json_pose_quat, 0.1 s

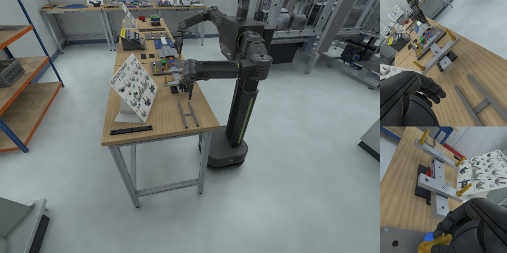R 365 -376 1042, -1 -1 -100, 51 86 -1, 6, tips 12 30 104, 20 48 105, 5 49 105, -9 36 47, -18 35 43. L 468 355 1092, 0 0 -100, 1 100 0, 64, tips 12 -1 105, 17 -77 105, 4 -77 105, -11 -78 102, -23 -79 90. Base. Camera 663 1138 1595, -19 -71 -67, -97 24 2
{"right": {"position": [0.365, -0.376, 1.042], "rotation": [0.001, -0.263, -0.965, 0.004], "gripper": 0.006, "thumb": [0.012, 0.030, 0.104], "index": [0.020, 0.048, 0.105], "middle": [0.005, 0.049, 0.105], "ring": [-0.009, 0.036, 0.047], "little": [-0.018, 0.035, 0.043]}, "left": {"position": [0.468, 0.355, 1.092], "rotation": [0.002, 0.005, 1.000, 0.001], "gripper": 0.064, "thumb": [0.012, -0.001, 0.105], "index": [0.017, -0.077, 0.105], "middle": [0.004, -0.077, 0.105], "ring": [-0.011, -0.078, 0.102], "little": [-0.023, -0.079, 0.090]}, "base": [0.000, 0.000, 0.000]}

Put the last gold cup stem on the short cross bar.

{"right": {"position": [0.370, -0.319, 1.053], "rotation": [0.002, -0.262, -0.965, 0.001], "gripper": 0.000, "thumb": [0.014, 0.042, 0.100], "index": [0.019, 0.041, 0.103], "middle": [0.005, 0.044, 0.103], "little": [-0.018, 0.034, 0.043]}, "left": {"rotation": [0.002, 0.005, 1.000, 0.000], "thumb": [0.013, -0.001, 0.105], "index": [0.017, -0.078, 0.105], "little": [-0.023, -0.079, 0.091]}}
